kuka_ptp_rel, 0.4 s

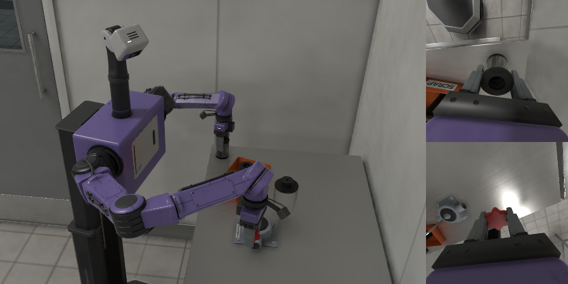R joints 106 44 87 82 -37 -123 -94, 566 -239 242, 0 0 -100, -7 -100 0, 42. L joints 129 135 52 136 -67 -130 52, 265 450 60, 0 0 -100, 6 100 0, 57. Torso joints 818. Base. Camera 776 -1259 1238, -26 80 -55, 95 32 2

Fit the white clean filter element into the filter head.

R: PTP_REL {A1 -0.01, A2 0.05, A3 0.01, A4 0.04, A5 -0.01, A6 0.01, A7 -0.01}
R: GRIP(32.0)
L: PTP_REL {A1 -1.71, A2 -1.85, A3 3.58, A4 0.65, A5 4.14, A6 -1.10, A7 2.07}
L: GRIP(47.3)
